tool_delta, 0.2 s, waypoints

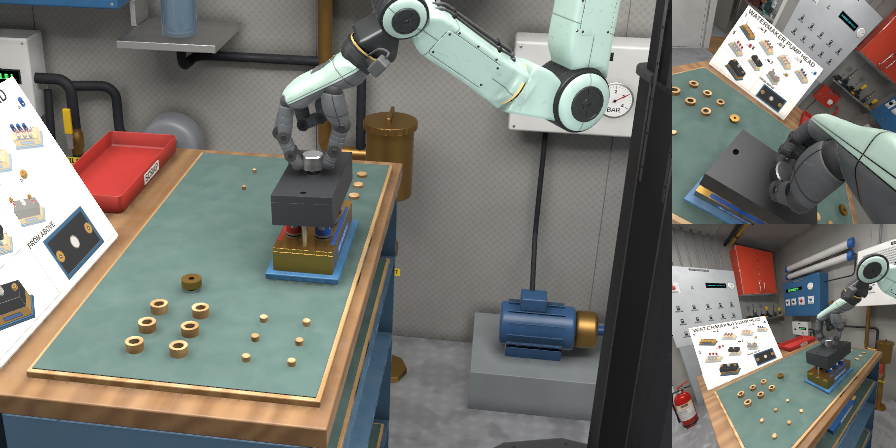R -32 549 1395, 0 100 1, -98 0 21, 25, tips 20 32 148, 31 76 150, 8 76 150, -13 52 67. Base. Camera 720, 0 43 90, 100 -1 0

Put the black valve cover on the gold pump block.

R500498503497500500485t502526492i498487496m499486494r500499500 B500500500
